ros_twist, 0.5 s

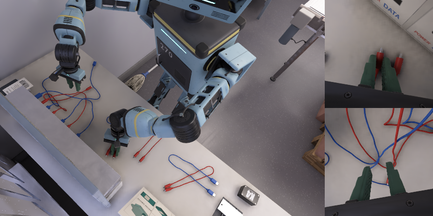R 550 -178 153, 9 5 -99, 50 -86 0, 27. L 556 168 18, 37 31 -88, 64 -77 0, 12. Base. Camera 685 452 1008, -42 -30 -86, -76 63 15

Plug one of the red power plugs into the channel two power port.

right_twist: {linear: {x: 0.000, y: 0.000, z: 0.000}, angular: {x: 0.00, y: 0.00, z: 0.00}}
right_gripper: {position: 0.027}
left_twist: {linear: {x: -0.002, y: -0.018, z: 0.079}, angular: {x: 0.00, y: 0.00, z: -0.17}}
left_gripper: {position: 0.000}
cmd_vel: {linear: {x: 0.000, y: 0.000}, angular: {z: 0.000}}
